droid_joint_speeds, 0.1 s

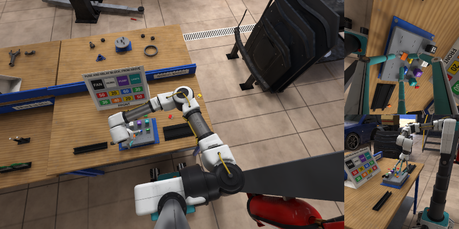R joints 83 -5 -101 94 -112 83 -68, 375 197 102, 24 0 -97, 96 -16 24, 43, tips 0 -28 199, 24 14 199, -24 14 199. Torso joints 492. Base. Camera 36 -12 1134, 40 -7 -91, -18 -98 0

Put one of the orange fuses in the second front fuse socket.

[-0.10, 0.01, 0.06, -0.34, 0.27, 0.01, -0.31, 0.74, 0.000, 0.000, 0.000, 0.000, 0.000, 0.000, 0.000, 0.000, 0.000, 0.000, 0.000, 0.000, 0.00]
